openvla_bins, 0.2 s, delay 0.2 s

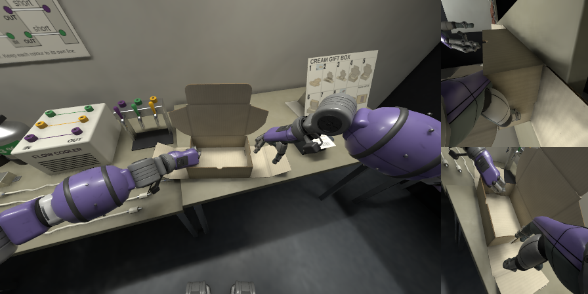R 173 34 495, 11 71 70, -72 -42 54, 58, tips 20 33 127, 21 106 124, 4 106 126, -9 31 75. L -119 24 609, -5 -30 95, -100 3 -4, 0, tips 13 -39 124, 24 -50 124, 7 -51 125, -10 -43 56. Base. Head 0 50. Camera 522, 0 -65 -76

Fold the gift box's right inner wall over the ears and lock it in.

143 123 126 130 123 130 141 128 128 128 128 128 128 128 128 128 128 128 128 128 128 128 128 128 128 1 128 128 128 128 128 128 128 128 128 128 128 128 128 128 128 128 128
